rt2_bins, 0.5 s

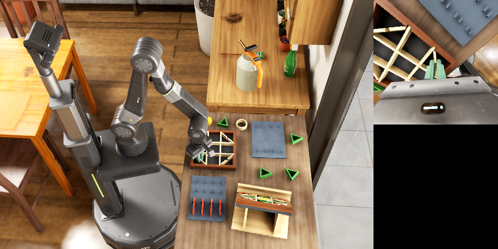R 350 -174 854, 0 0 -100, -87 -49 0, 5. Base. Camera 205 -1106 2343, 7 60 -79, 98 -18 -6

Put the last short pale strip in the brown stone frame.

0 128 129 127 129 128 128 208 128 128 128
